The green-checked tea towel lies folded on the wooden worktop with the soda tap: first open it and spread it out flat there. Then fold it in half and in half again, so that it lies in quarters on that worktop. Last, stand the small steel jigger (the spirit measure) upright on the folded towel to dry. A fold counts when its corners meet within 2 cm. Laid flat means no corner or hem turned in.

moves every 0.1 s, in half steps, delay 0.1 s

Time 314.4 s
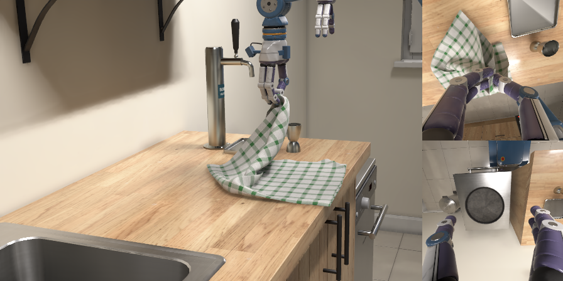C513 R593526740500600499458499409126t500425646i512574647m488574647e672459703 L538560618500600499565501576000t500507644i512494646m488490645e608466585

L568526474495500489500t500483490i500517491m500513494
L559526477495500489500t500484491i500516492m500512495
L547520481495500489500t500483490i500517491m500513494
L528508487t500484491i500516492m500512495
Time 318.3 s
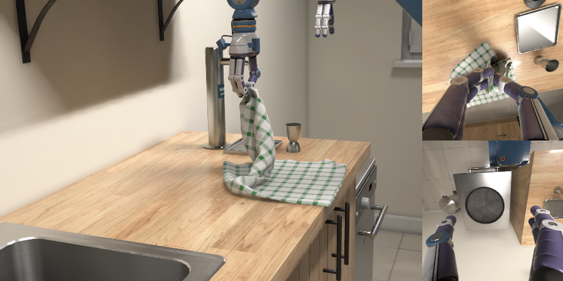C513 R593526740500600499458499409126t500425646i512574647m488574647e672459703 L518554620500600499566500575000t500507644i512494647m488490646e597474591

L489500502
L474504509
L461508515
L457510517
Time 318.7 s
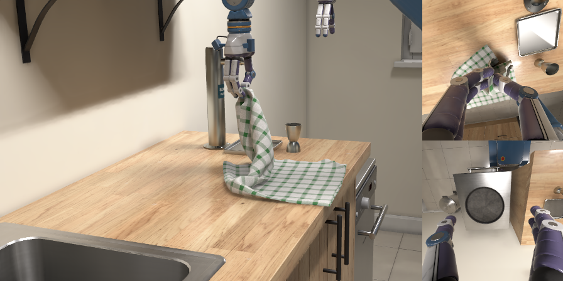C513 R594526740500600499458499409126t500425646i512574647m488574647e672459703 L514555621500600499566500575000t500507644i512494647m488490646e594476593

L464514514i500511495
L480518508i500510496
L502520501
L521520495
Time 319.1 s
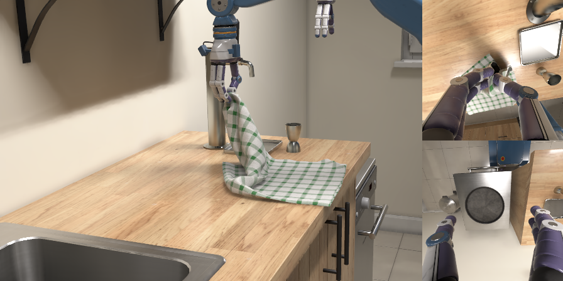C513 R593526740500600499458499409126t500425646i512574647m488574647e672459703 L506559625501600499566500575000t500507644i512494647m488490646e587485598

L539514488m500506498
L553508485
L560506483i500511495m500507497
L561506481
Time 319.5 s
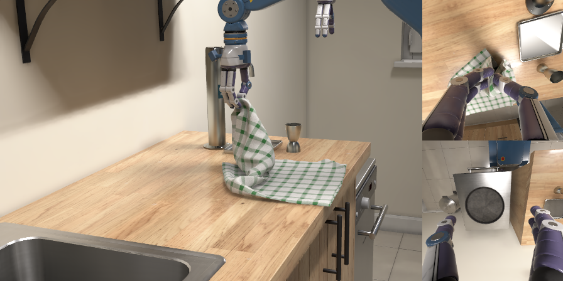C513 R593526740500600499458499409126t500425646i512574647m488574647e672459703 L514562623500600500566500575000t500507644i512494647m488490646e591480596

L560510483i500510495m500506497
L560516483i500511495m500507498
L560520483i500510496m500506498
L557520480
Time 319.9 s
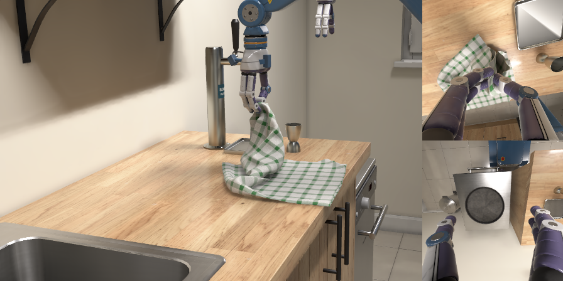C513 R593526740500600499458499409126t500425646i512574647m488574647e672459703 L526565620500600500566500575000t500507644i512494647m488490646e598472590

L554524481
L551528481
L546532482
L542532485i500510495
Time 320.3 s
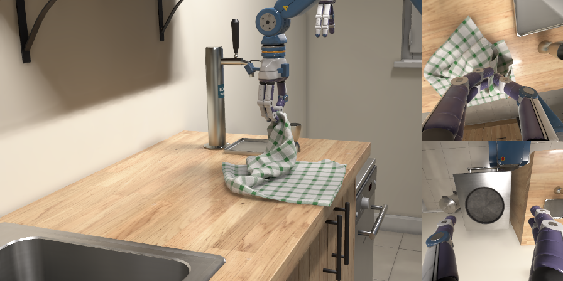C513 R593526740500600499458499409126t500425646i512574647m488574647e672459703 L537571617500600500566500575000t500507644i512494647m488490646e603469585

L535528487
L527522489
L518512491
hold
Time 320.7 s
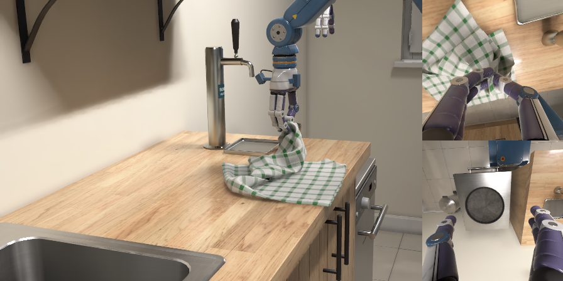C513 R593526740500600499458499409126t500425646i512574647m488574647e672459703 L543577615500600500566500575000t500507644i512494647m488490646e604468582

hold
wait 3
L504498493
hold
hold
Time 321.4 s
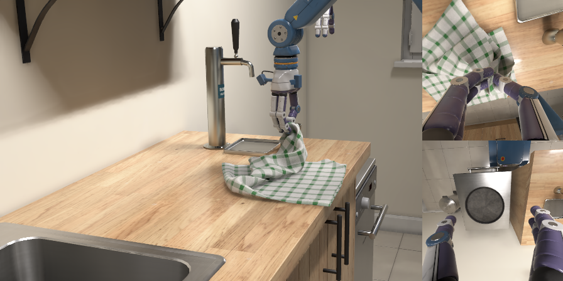C513 R593526740500600499458499409126t500425646i512574647m488574647e672459703 L543577615500600500566500575000t500507644i512494647m488490646e604468581

hold
hold
hold
L513506495
L524518492
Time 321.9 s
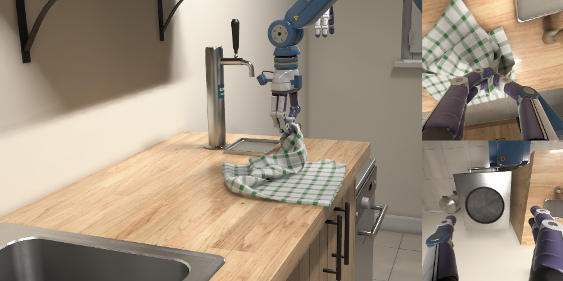C513 R593526740500600499458499409126t500425646i512574647m488574647e672459703 L543577615500600500566500575000t500507644i512494647m488490646e604468581

L534528489
L539532488
L541532486
L541532486
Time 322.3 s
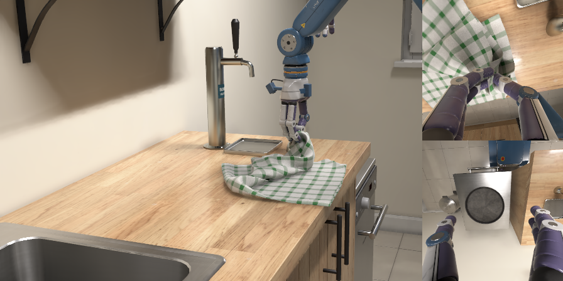C513 R593526740500600499458499409126t500425646i512574647m488574647e672459703 L550584614500600500566500575000t500507644i512494647m488490646e604469580

L538530487
L535528487
L535528487
L533526486498498499500
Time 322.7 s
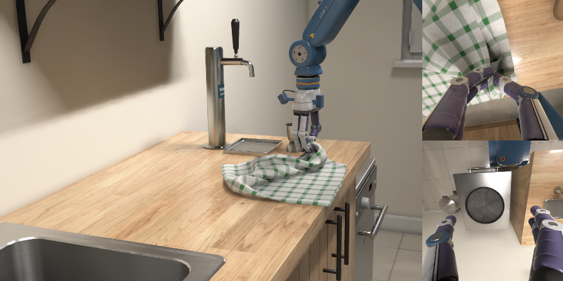C513 R593526740500600499458499409126t500425646i512574647m488574647e672459703 L557590612500600500566500575000t500507644i512494647m488490646e603469578

L529522486
L525516488
L517508490
hold
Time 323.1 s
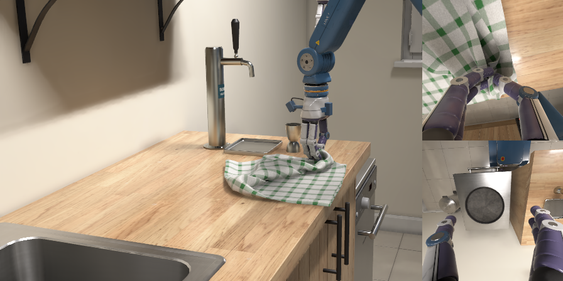C513 R593526740500600499458499409126t500425646i512574647m488574647e672459703 L562595611501600499565500576000t500507644i512494647m488490646e602471577

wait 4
L503500492
hold
hold
hold
Lt500494497i500507496m500504498
Lt500505500i500496499m500495500
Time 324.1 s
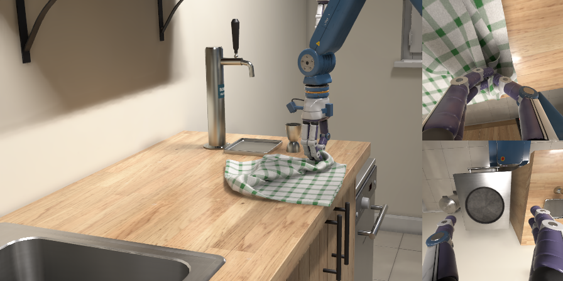C513 R593526740500600499458499409126t500425646i512574647m488574647e672459703 L562595611501600499565500576000t500507644i512494647m488490646e601471577

Lt500517501i500483500m500486501
Lt500521502i500479500m500483501
Lt500518501i500481500
Lt500509500i500490500
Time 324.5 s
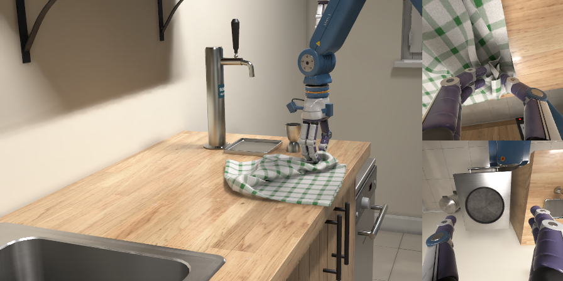C513 R593526740500600499458499409126t500425646i512574647m488574647e672459703 L562595611501600499565500576029t500523646i512479647m488477647e601471577

hold
hold
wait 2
L504486493t500502500i500497500m500497500
L503470495
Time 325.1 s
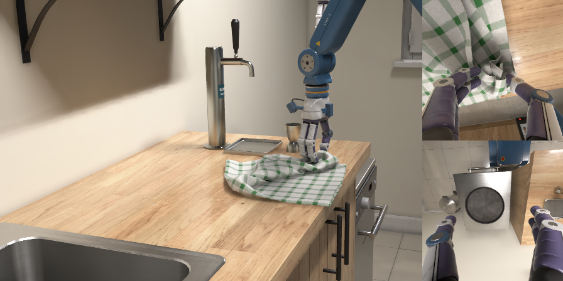C513 R593526740500600499458499409126t500425646i512574647m488574647e672459703 L562595611501600499565500576040t500529645i512472647m488472647e601471577

L503456495t500502500
L502448494
L494444494
L484440492499500497500
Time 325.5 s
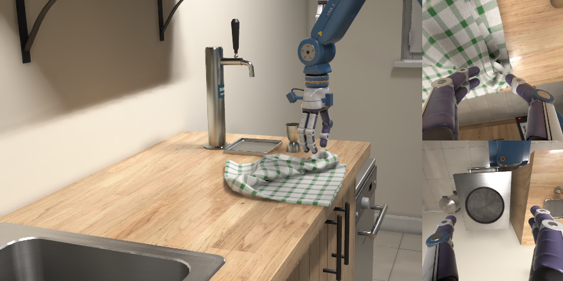C513 R593526740500600499458499409126t500425646i512574647m488574647e672459703 L562587612501600499565500576045t500531645i512470647m488469647e607467576

L468438490496500495500
L456434490496500492500
L461442490
L468452490498500496500
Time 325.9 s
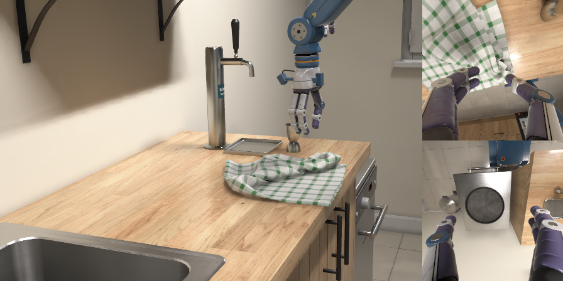C513 R593526740500600499458499409126t500425646i512574647m488574647e672459703 L555575611503600497566500575045t500531645i512470647m488469647e611465575

L484472492
hold
L503498495
hold
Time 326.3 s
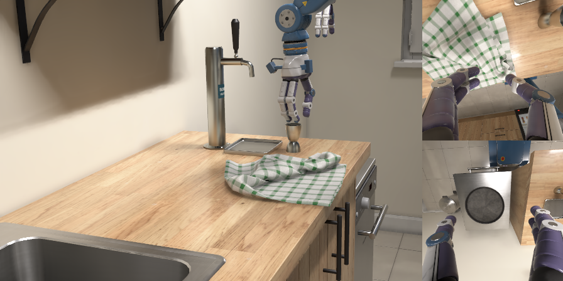C513 R593526740500600499458499409126t500425646i512574647m488574647e672459703 L550568610505600497566499575045t500531645i512470647m488469647e611465575

hold
hold
hold
L504498493
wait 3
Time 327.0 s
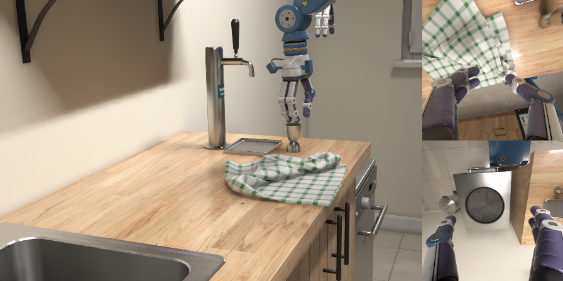C513 R593526740500600499458499409126t500425646i512574647m488574647e672459703 L550568610505600497566499575045t500531645i512470647m488469647e611465575

L481504499500514500500t500498500i500502500m500502500
L456512501502530501500t500494499i500505499m500505499
L432522505503544502500t500498500i500502500m500502500
L418526507503552502500t500501500i500499500
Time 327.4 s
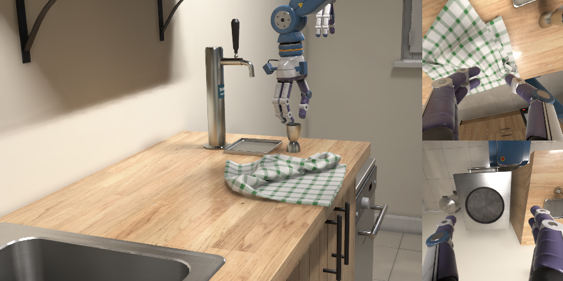C513 R594526740500600499458499409126t500425646i512574647m488574647e672459703 L546570610505600496573499568042t500529645i512471647m488471647e607467577

L413528507503556502500i500498500m500499500
L413528507505558503500i500499500
L415526508504558505500
L418524507504556505500
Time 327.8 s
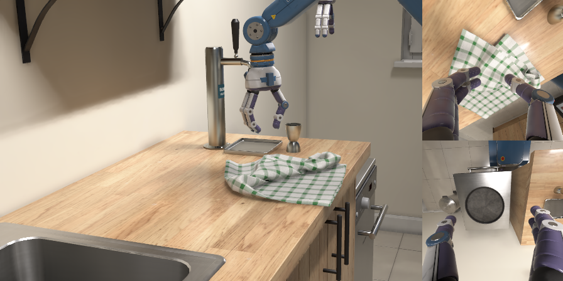C513 R593526740500600499458499409126t500425646i512574647m488574647e672459703 L527576613503600498594498534042t500530645i512471646m488471647e595476584

L429522505502550504500
L447518503502538504500
L471508500502522504500
L494500498501508503500
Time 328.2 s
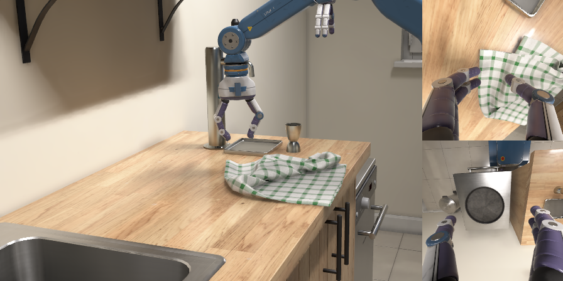C513 R593526740500600499458499409126t500425646i512574647m488574647e672459703 L511581615501600499600499499042t500530645i512471647m488471647e585486591

hold
hold
hold
L503498495
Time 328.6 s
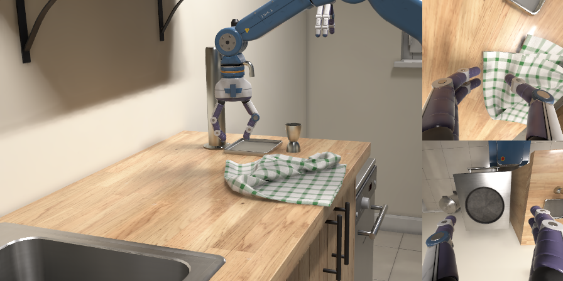C513 R594526740500600499458499409126t500425646i512574647m488574647e672459703 L510581615500600499600500495042t500530645i512471646m488471647e585487591

hold
L502496497
hold
hold
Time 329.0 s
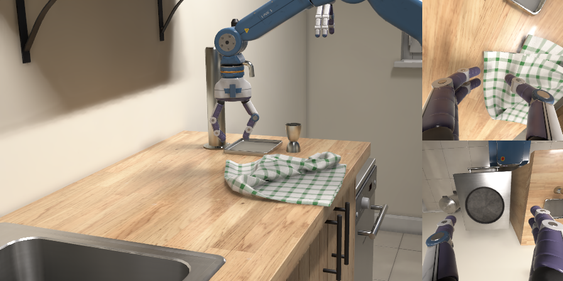C513 R593526740500600499458499409126t500425646i512574647m488574647e672459703 L509581615500600499600500495042t500530645i512471647m488471647e585487591

hold
L505500496
R504492498e453516519 Le473540525
R504484498e453508519 Le470534526
R504478498e453500519 Le469530528
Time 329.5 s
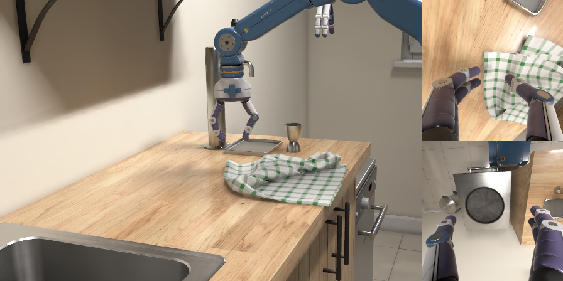C513 R593526740500600499458499409126t500425646i512574647m488574647e672459703 L509581615500600499600500495042t500530645i512471647m488471647e584487592

R504474498e453496519 Le468528526
R504468498e455492520 L504500493e467526528
R506462499e454486522 Le467524528
R506460499e454482522 Le467522528
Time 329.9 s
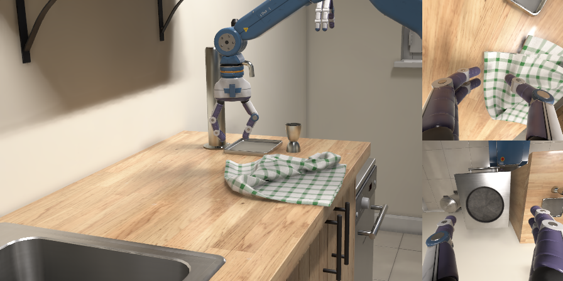C513 R593520740500600499458499409126t500425646i512574647m488574647e672453703 L509581615500600499600500495042t500530645i512471646m488471647e583484592

R504458498e452480521 Le467522531
R504456498e452480521 Le468522529
R504456498e452480521 Le468524529
R504456498e452480521 Le470524530
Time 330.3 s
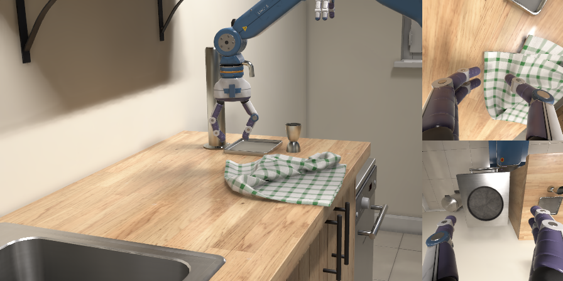C513 R593512740500600499458499409126t500425646i512574647m488574647e672445703 L509581615500600499600500495042t500530645i512471646m488471647e580480593

R504458498e452482521 Le471526529
R506462499e452486521 L505496496e474528528
R506468499e452492521 Le474532528
R506470499e452498521 Le477534528
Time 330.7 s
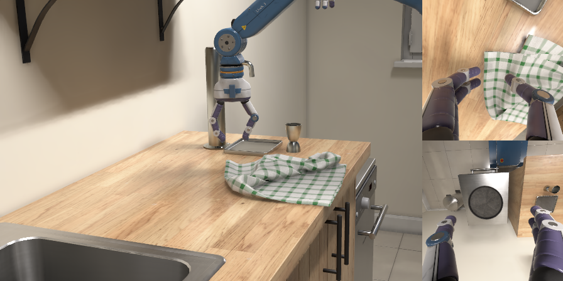C513 R593504740500600499458499409126t500425646i512574647m488574647e672436703 L509581615500600499600500495042t500530645i512471646m488471647e578476594

R504478498e449504521 L506496494e478538526
R504484498e449510521 Le482540524
hold
hold
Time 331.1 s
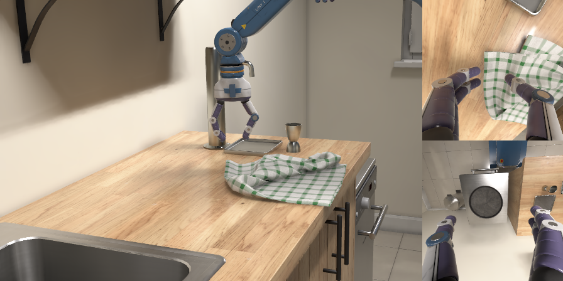C513 R593499740500600499458499409126t500425646i512574647m488574647e672432703 L509581615500600499600500495042t500530645i512471646m488471647e577473595

hold
hold
L497518501
L490540508500502500500
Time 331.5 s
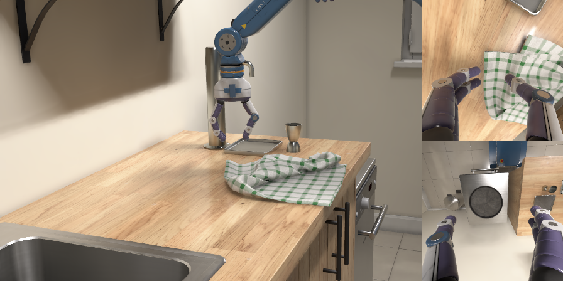C513 R593499740500600499458499409126t500425646i512574647m488574647e672431703 L509581615500600500600500495042t500530645i512471646m488471647e577473595

R504498498 L487558513
L489564512500502500500
L498560506498502499500
L506544499
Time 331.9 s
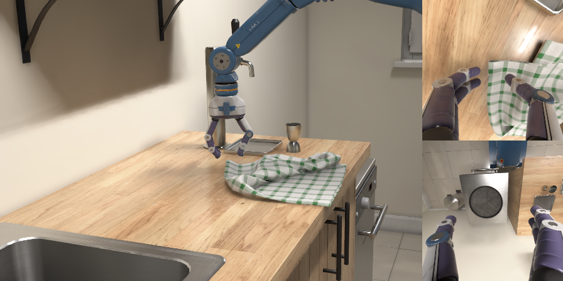C513 R593499740500600499458499409126t500425646i512574647m488574647e672431703 L506594618501600499600499493042t500530645i512471647m488471647e573485599

L509530497
L513520495
L513512495500500500500
hold
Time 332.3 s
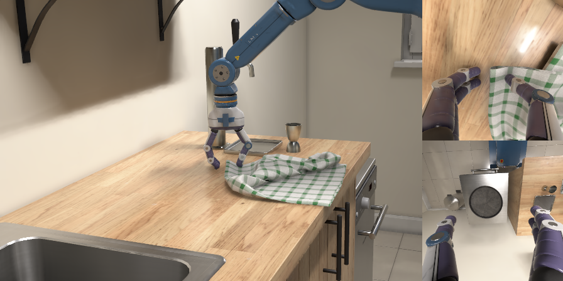C513 R594499740500600499458499409126t500425646i512574647m488574647e672431703 L505600619501600499600499493042t500530645i512471646m488471647e572491601

hold
hold
Lt500496500i500505500m500505500
hold
Lt500496500i500505500m500505500
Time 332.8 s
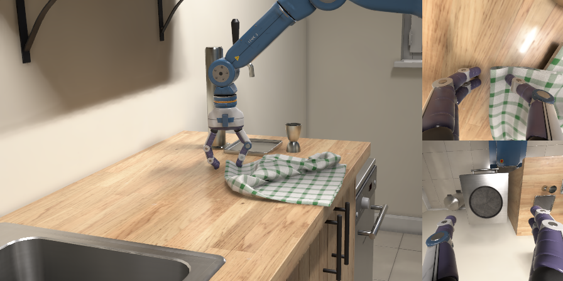C513 R594499740500600499458499409126t500425646i512574647m488574647e672431703 L505600619500600499600499492039t500529645i512473647m488473647e572492601

Lt500496500i500505500m500505500
Lt500496500i500505500m500505500
Lt500496500i500505500m500505500
Lt500496500i500505500m500505500
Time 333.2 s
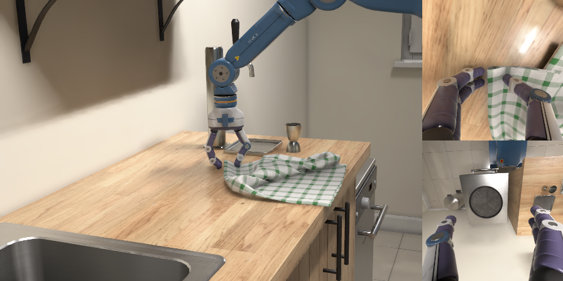C513 R594499740500600499458499409126t500425646i512574647m488574647e672431703 L505600619500600499600500492029t500525645i512479646m488479647e572492601

Lt500496500i500505500m500505500
Lt500496500i500505500m500505500
Lt500496500i500505500m500505500
Lt500496500i500505500m500505500
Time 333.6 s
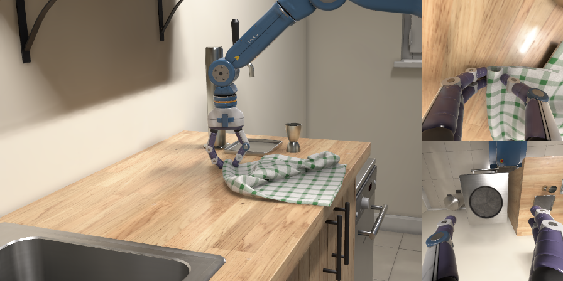C513 R594499740500600499458499409126t500425646i512574647m488574647e672431703 L505600619500600499600500492020t500521645i512484647m488485647e572492601

Lt500496500i500505500m500505500
Lt500501500i500505500m500505500
Li500505500m500505500
Li500505500m500506500
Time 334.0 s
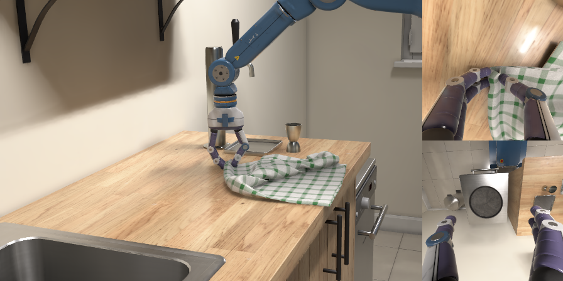C513 R594499740500600499458499409126t500425646i512574647m488574647e672431703 L505600619500600499600500492013t500519645i512490647m488489647e572492601

Li500505500m500506500
Li500505500m500506500
Li500506500m500507499
Li500506500m500507499
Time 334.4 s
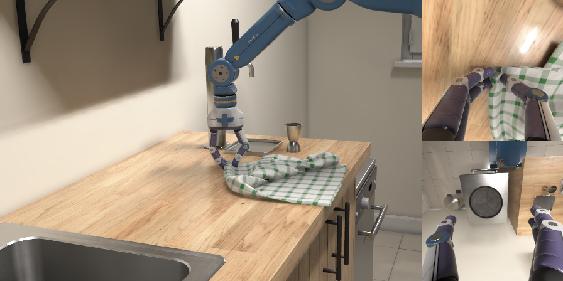C513 R593499740500600499458499409126t500425646i512574647m488574647e672431703 L505600619500600499600500492010t500521645i512495647m488494648e572492601

Lt500491498i500507497m500508496
Lt500482494i500512493m500514493
Lt500475490i500517490m500518490
hold
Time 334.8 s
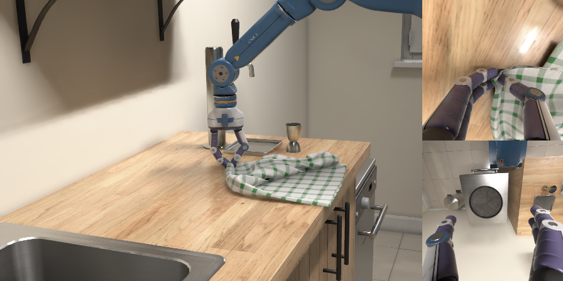C513 R593499740500600499458499409126t500425646i512574647m488574647e672431703 L505600619500600499600500492000t500515644i512501645m488501645e572492601

hold
Li500515492
Lm500516491
hold
hold
Lt500481491
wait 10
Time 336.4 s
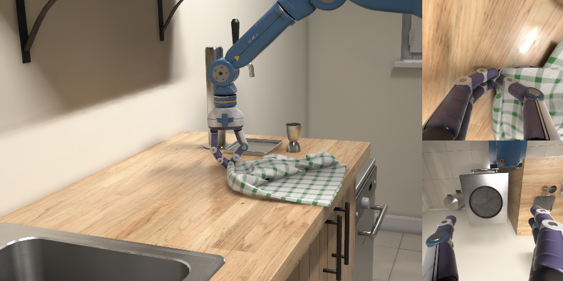C513 R593499740500600499458499409126t500425646i512574647m488574647e672431703 L505600619500600499600500492000t500514644i512501645m488501646e572492601

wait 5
L520506492
hold
hold
L519506493
hold
L519504493
L517496492
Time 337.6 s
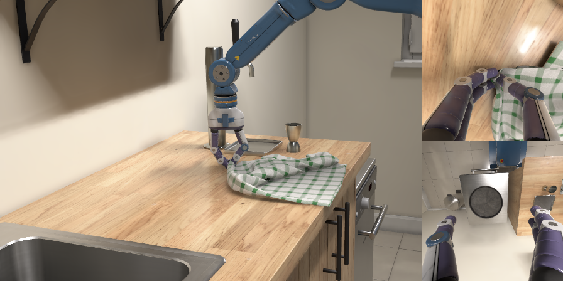C513 R593499740500600499458499409126t500425646i512574647m488574647e672431703 L505600619500600499600500492000t500514644i512500645m488501646e572491601

L517488490
L514478486
L515470481500500500500
L520466475
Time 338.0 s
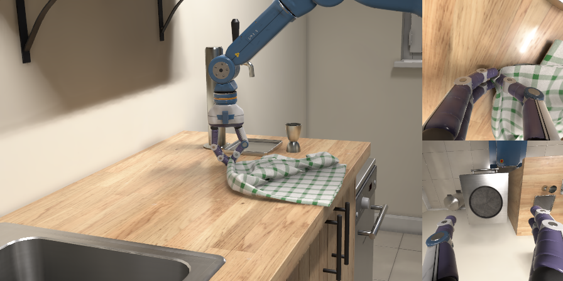C513 R593499740500600499458499409126t500425646i512574647m488574647e672431703 L505597618500600500600500492000t500514644i512501645m488500646e573489600

L520466470
L517470471
L515476474
L511486483
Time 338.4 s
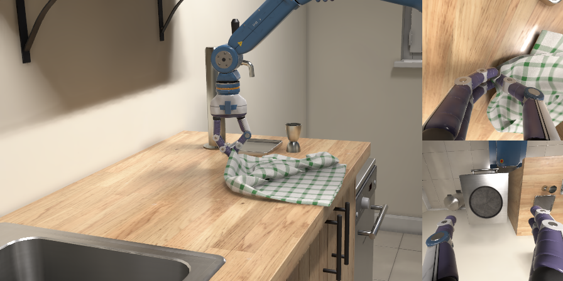C513 R593499740500600499458499409126t500425646i512574647m488574647e672431703 L507591614500600500600500492000t500514644i512500645m488500646e574482596

L507494490
L503496495
hold
hold
